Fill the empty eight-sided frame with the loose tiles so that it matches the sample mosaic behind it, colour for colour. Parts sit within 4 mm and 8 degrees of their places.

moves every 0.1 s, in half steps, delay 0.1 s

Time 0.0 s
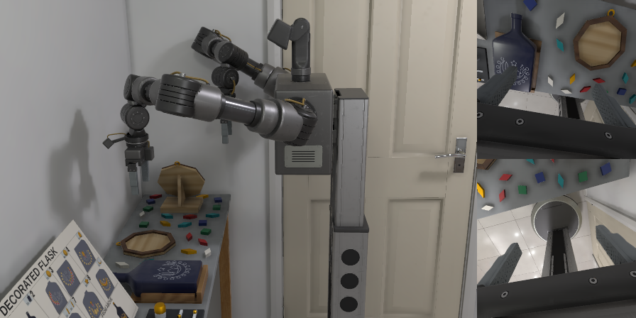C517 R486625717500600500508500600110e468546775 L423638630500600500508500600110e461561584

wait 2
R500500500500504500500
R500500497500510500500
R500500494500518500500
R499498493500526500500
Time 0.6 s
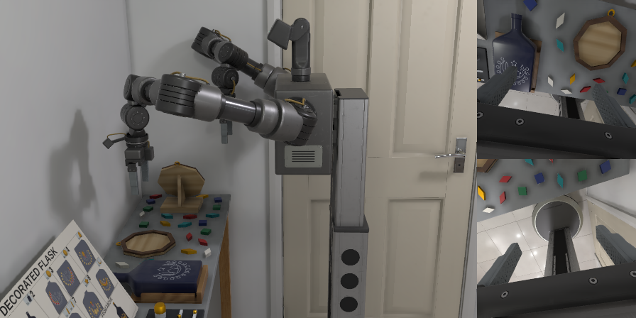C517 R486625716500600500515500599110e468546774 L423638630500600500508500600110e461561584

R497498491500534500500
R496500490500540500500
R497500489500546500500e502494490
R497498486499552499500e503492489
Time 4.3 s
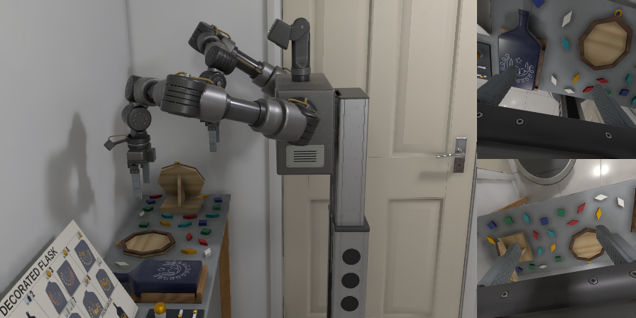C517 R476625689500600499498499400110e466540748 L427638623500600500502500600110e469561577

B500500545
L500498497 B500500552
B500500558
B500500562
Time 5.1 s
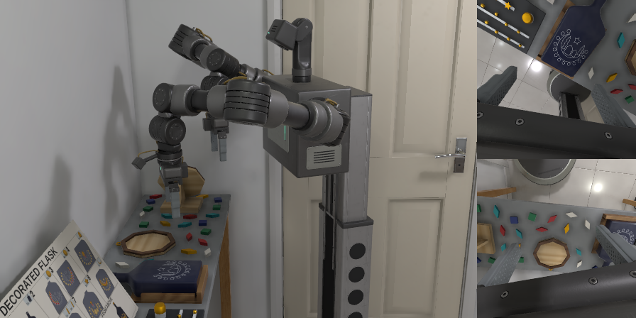C517 R482625660500600499533499405110e453540710 L459638581500600500468500595110e517561552

B500500582
B500500585
R501500499501500501500 B500500586
B500500584
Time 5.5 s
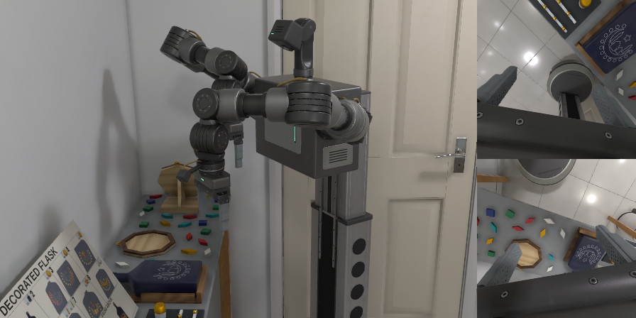C517 R493625642500600500555499416110e452540683 L490638559500600500446500584110e553561545

R501498501 B500500586
B500500585
B500500582
B500500581
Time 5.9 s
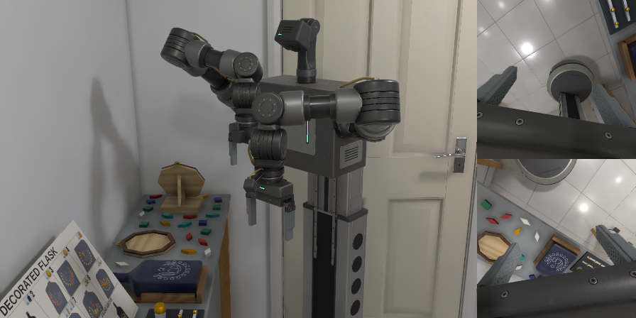C517 R508625626500600500574500433110e458540655 L526638545500600500426500568110e590561548

B500500577
B500500574
B500500570
R499500501 B500500564
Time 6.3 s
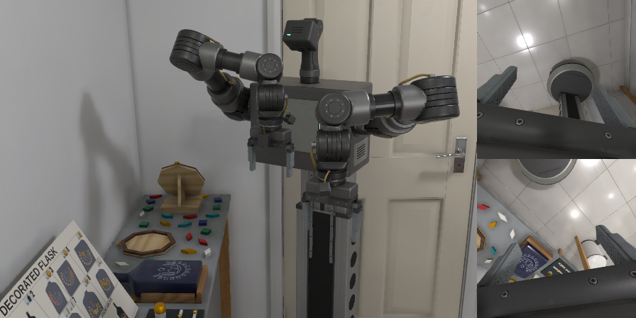C517 R524625616500600500587500451110e469540634 L560638541500600500413500549110e621561557

B500500559
B500500554
B500500548
R499500501 B500500541
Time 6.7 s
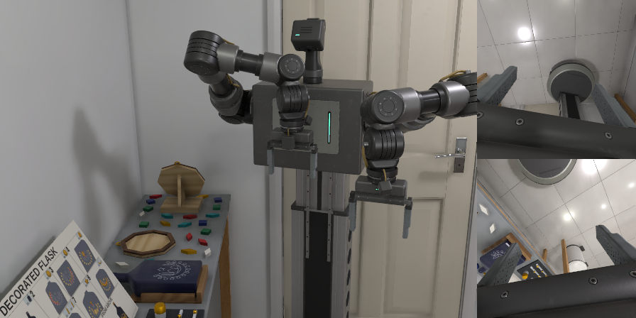C517 R538625610500600500594500467110e480540619 L586638543500600500406500534110e642561569

L497500500 B500500533
B500500526
B500500518
B500500511
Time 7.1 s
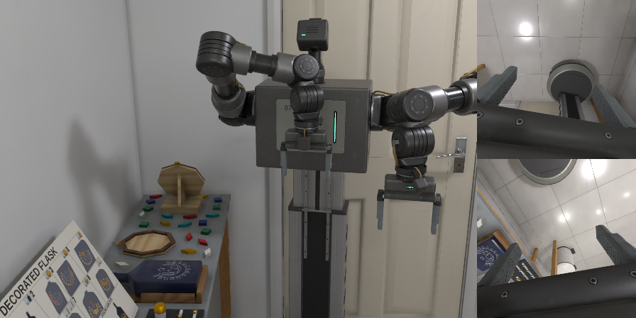C517 R546625609500600500597500476110e486540613 L599638546500600500403500525110e652561576

R497500500 L497498500 B501500504
B507500501
R497500500 L497500500 B517500499
B528500499
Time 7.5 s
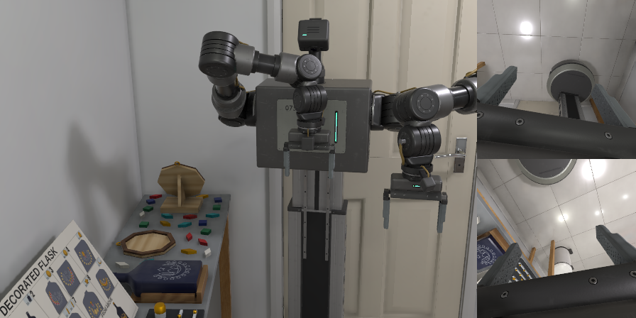C517 R546625607500600500597500477110e486540609 L601638545500600500403500523110e652561573

R497504491501502499500 B538500499
B547500500
R499502493 B554500500
B560500500
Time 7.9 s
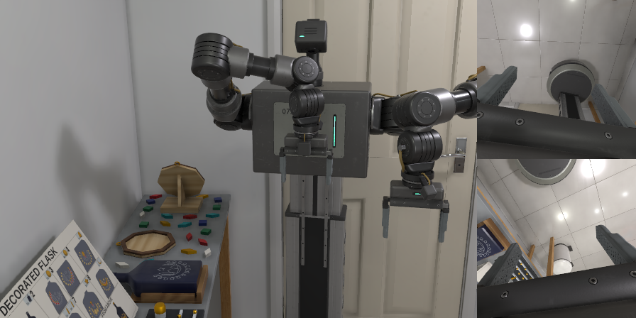C517 R542626590500600500597500476110e481540591 L596638528500600500403500524110e647561555

B565500500
B567500500
B569500500
B566500500
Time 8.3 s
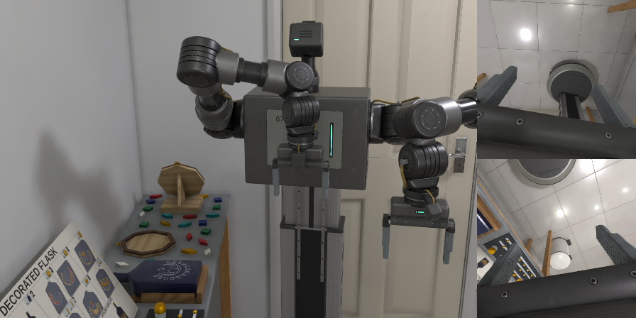C517 R535625563500600500597500476110e474540563 L590638501500600500403500524110e641561527

B564500500
B559500500
B553500500
B544500500
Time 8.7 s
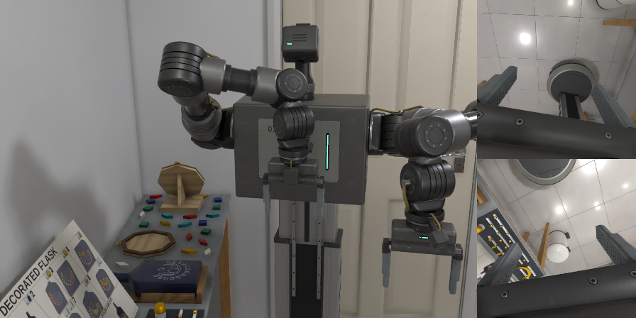C517 R529626537500600500597500476110e468540538 L583639475500600500403500524110e634561503

B534500500
B525500500
B514500500
B505500498
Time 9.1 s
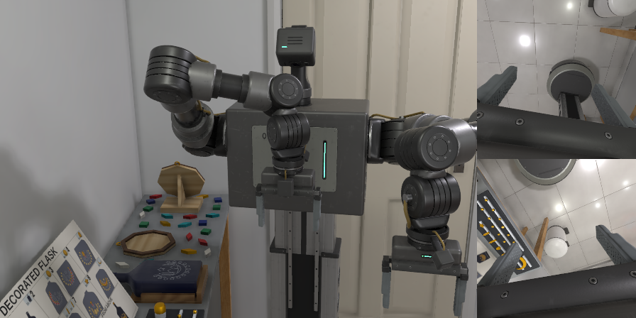C517 R526626523500600500597500476110e465540527 L580639461500600500403500524110e632561492

B500500493
B499500485
B499500476
R496500499 L494500497 B500500467
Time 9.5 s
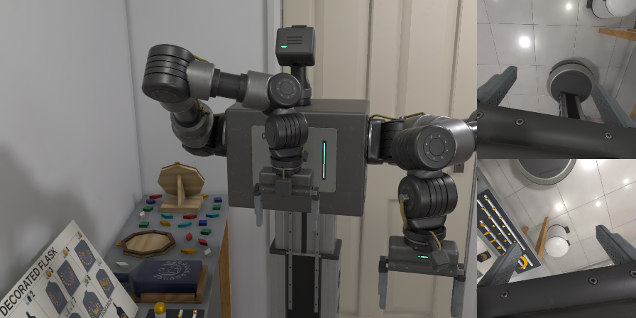C517 R524625525500600500596500473110e462540531 L576638461500600500404500526110e627561488

B500500459
L496500499 B500500452
B500500445
B500500439
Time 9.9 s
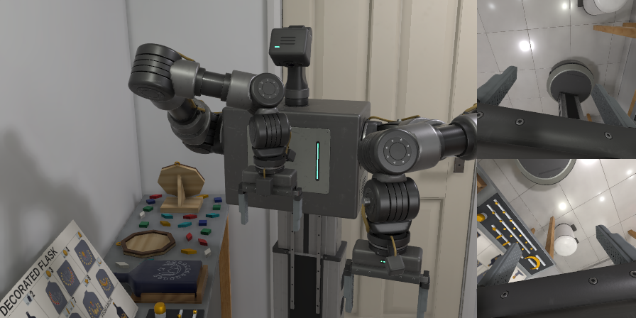C517 R513625527500600500592500461110e452540542 L556639457500600500408500538110e609561477

R499500501 B500500434
L497500500 B500500428
B500500423
R497500503 B500500420
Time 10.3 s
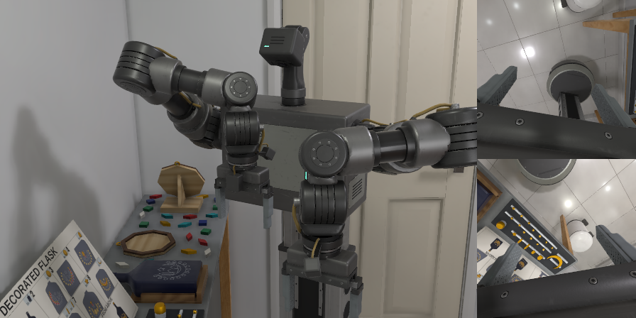C517 R497625534500600500582500443110e440540562 L526639457500600500417500556110e580561466

B500500419
L500498503 B500500417
B500500416
B500500416
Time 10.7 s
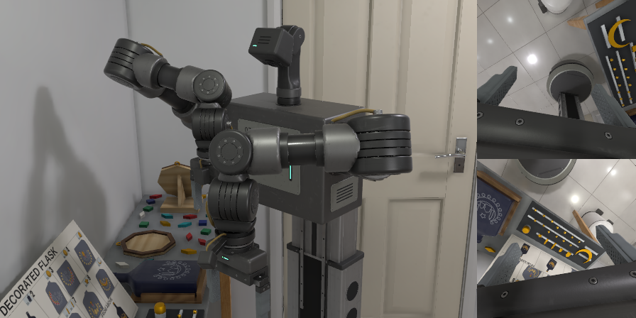C517 R480625548500600500566500425110e432540588 L489638465500600500434500575110e544561460

B500500417
B500500420
B500500422
B500500425
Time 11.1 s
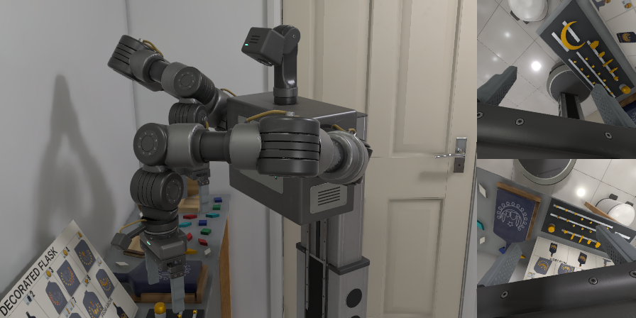C517 R467625564500600500546500411110e431540615 L456638482500600500454500589110e509561464

B500500429
B500500435
B500500441
R501500499 B500500447
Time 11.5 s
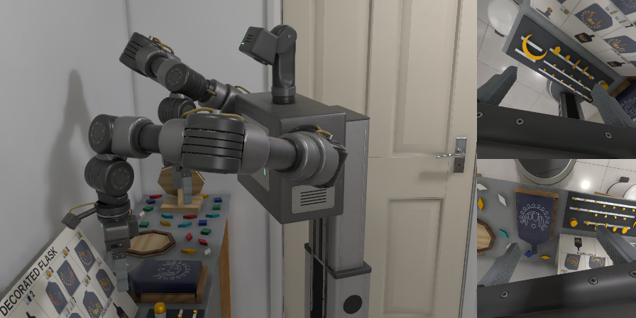C517 R460625580500600500527500404110e434540636 L432638502500600500473500596110e481561473

L504500499 B500500455
B500500464
B500500470
B500500479
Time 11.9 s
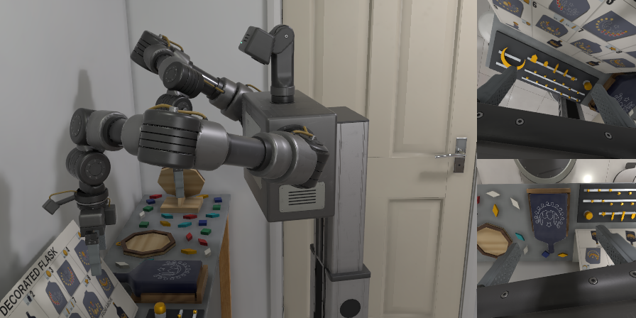C517 R457625590500600500514500401110e438540649 L420638517500600500485500599110e466561481

R500500497 L500500497 B500500487
L501500496
hold
hold
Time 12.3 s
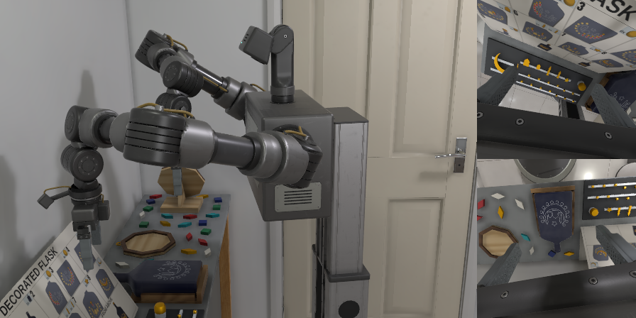C517 R457626593500600500511500401110e439540651 L417638520500600500488500599110e463562482

hold
R501498501
hold
hold
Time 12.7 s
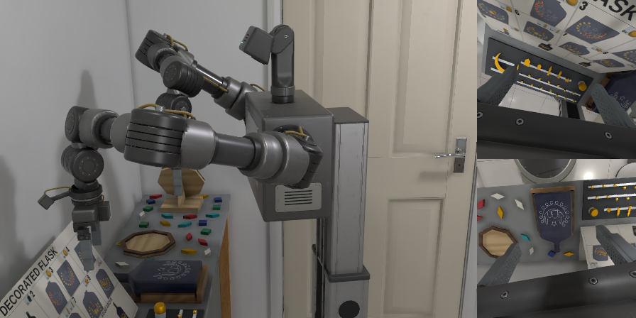C517 R457625593500600500511500401110e439540651 L417638520500600500488500599110e464562482

hold
R500504506500502500500
R497508514500506500500e501492513
R491514525500514500500e503488523
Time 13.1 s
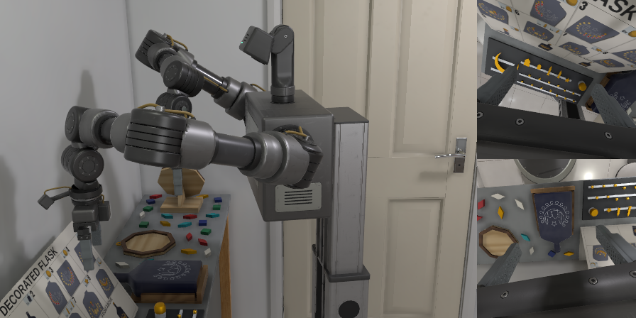C517 R457626593500600500510500401110e439540652 L417638520500600500488500599110e464562482

R487520538500520500500e495498532
R484528552500526500500e482514545
R478536563500530500500e475524555
R475540569500534500500
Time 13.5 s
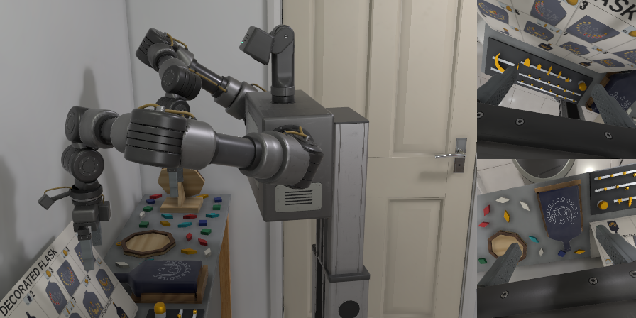C517 R454631602500600500494500400110e436542660 L417638520500600500488500599110e464562482

R474542573500534500500
R474540573500534500500
R474542573500536500500
R475542572500536500500
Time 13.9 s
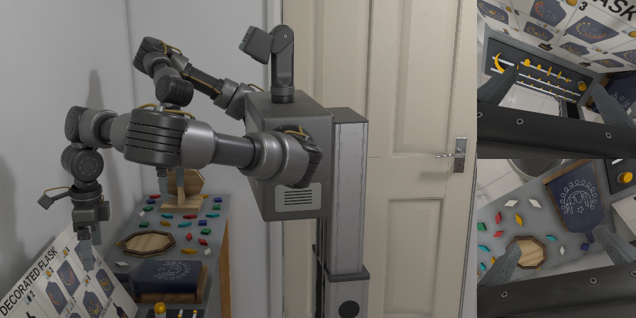C517 R448640617500600499469500405110e432549675 L417638520500600500488500599110e464562482

R475544572500536500500
R475544572501536501500e495532566
R475542572501536501500e499532565
R475542572500536500500e502536571
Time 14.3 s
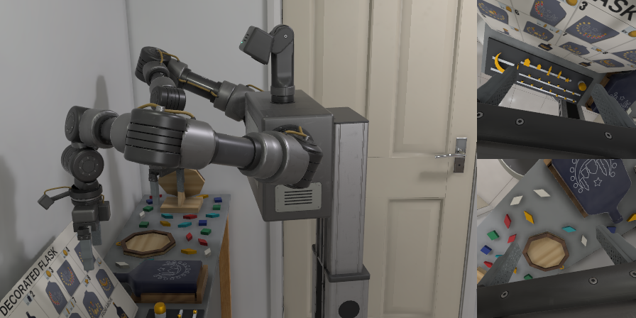C517 R443649633500600500445499416110e430557690 L417639520500600500488500599110e464562482

R475542575500534500500
R475542575500534500500
R475542572501536501500
R476542570501536501500
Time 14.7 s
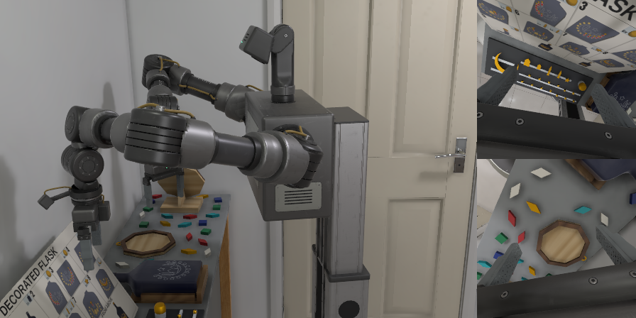C517 R437658648500600499426499433110e432566706 L417638520500600500488500599110e464561482

R478542569500536500500
R476542570500536500500
R476540573500536500500
R475540572501534501500e530528557
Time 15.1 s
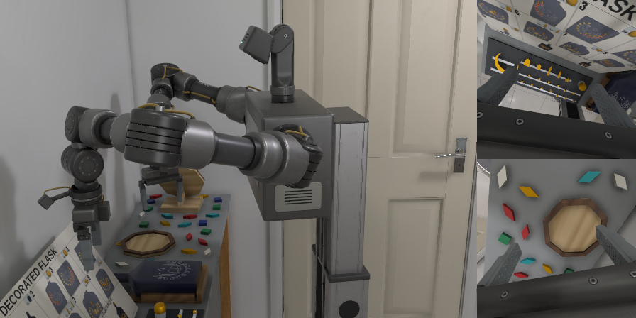C517 R432667663500600499411500455110e437575721 L417638520500600500488500599110e464561482

R478538566501532501500
R481532555500528500500
R487526544500522500500
R490518532501514501500
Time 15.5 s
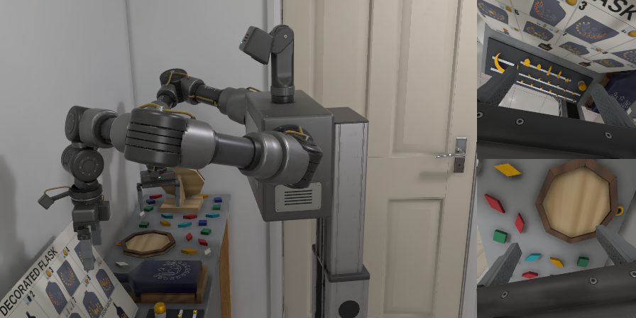C517 R428675676500600499403500476110e443580730 L417638520500600500488500599110e464562482

R493510521501510501500
R497504508
hold
hold
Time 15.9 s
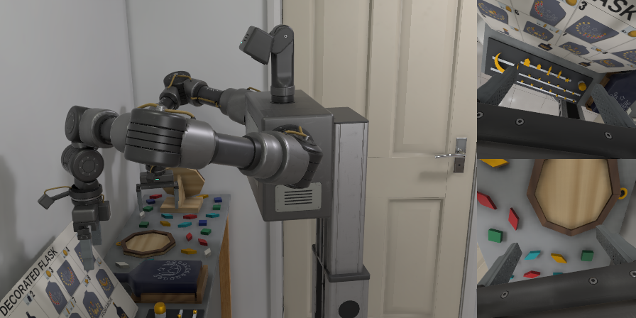C517 R427677680499600500402500482110e444581731 L417638520500600500488500599110e464562482

hold
hold
R500496500 L500496500
R500486500e499484499 L500486500e500486500
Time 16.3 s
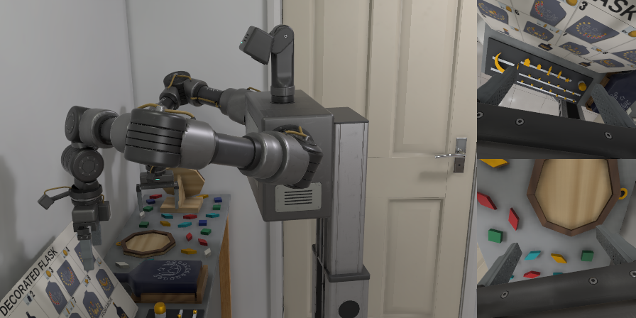C517 R427677680499600500402499482110e444581731 L417638520500600500488500599110e464561482

R500472500e499468499 L500470500e500470500
R500456500e500456500 L500456500e500458500
R503448500e501452501 L503448500e501454501
R500448500e501452501 L501448501e501452501
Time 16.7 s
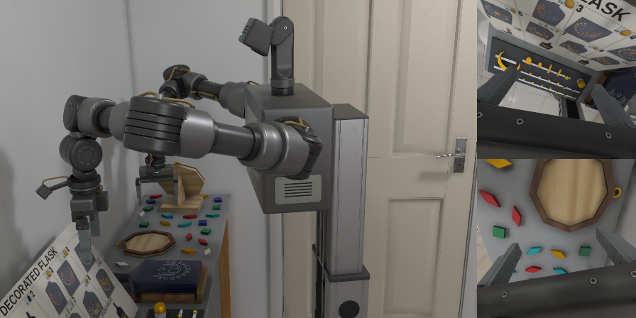C517 R427668680499600500402499482110e444573731 L417630520500600500488500599110e464554482

R500454500e500456500 L500454500e500456500
R500456500e500456500 L500456500e500456500
R500458500e500458500 L500460500e500458500
R500460500e500460500 L500460500e500458500
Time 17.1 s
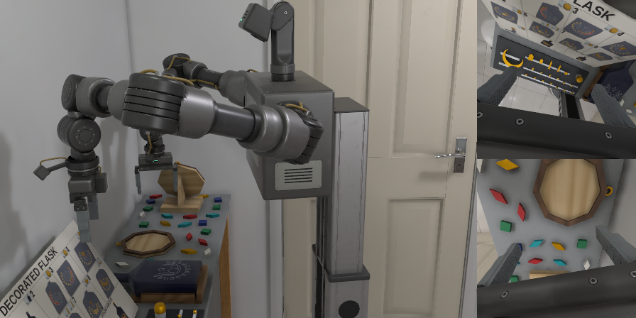C517 R427659680499600500402499482110e444563731 L417620520500600500488500599110e464544482

R500458500e500458500 L500458500e500458500
R500458500e500458500 L500458500e500458500
R500458500e500458500 L501458501e500460500
R500464500e499462499 L500464500e499462499
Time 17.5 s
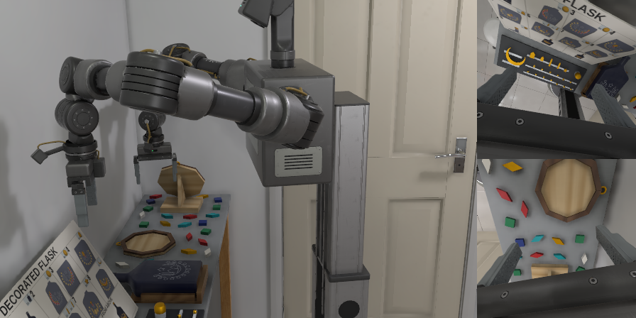C517 R426650680499600500402499482110e444554731 L417611520500600500488500599110e464535482

R500476500e497470497 L500476500e499470499
hold
hold
hold
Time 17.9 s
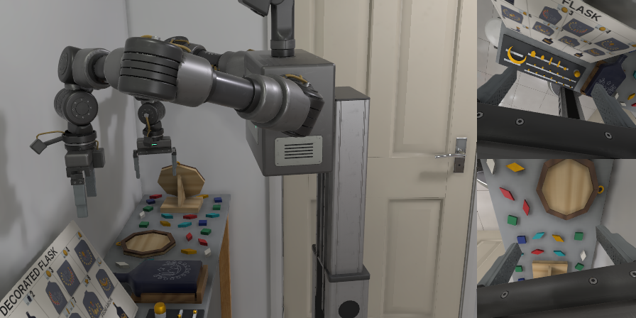C517 R427647680499600500402500482110e444551731 L417609520500600500488500599110e464532482

hold
hold
R506498509500504500500
R507498521500508500500
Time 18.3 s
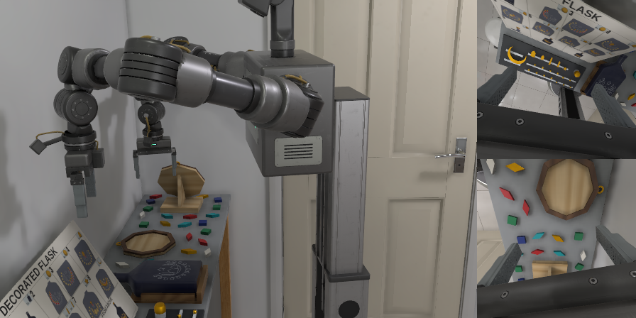C517 R427647680499600500401499483110e444551732 L417609520500600500488500599110e464532482

R508498540500514500500
R509498555500520500500
R515500575500528500500
R519500591500534500500
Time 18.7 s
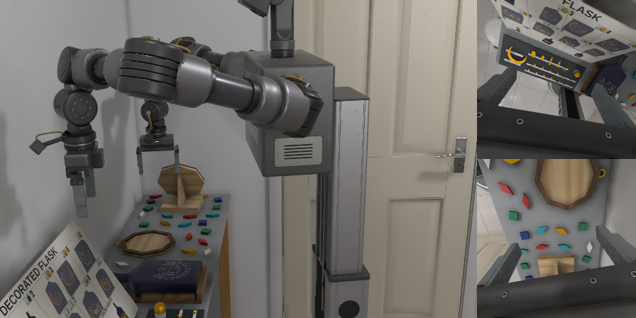C517 R429647691500600500400500497110e453552741 L417609520500600500488500599110e464532482

R521498599500536500500
R523498604500536500500e587512560
R523500604500538500500
R521500602500538500500
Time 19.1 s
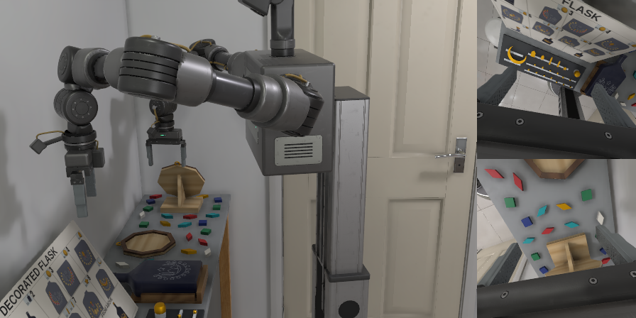C517 R433646713500600500403500524110e472555754 L417608520500600500488500599110e463531482

R521500602500538500500 L501502499
R520496603501538499500
R520496603503538500500
R520498598501538501500
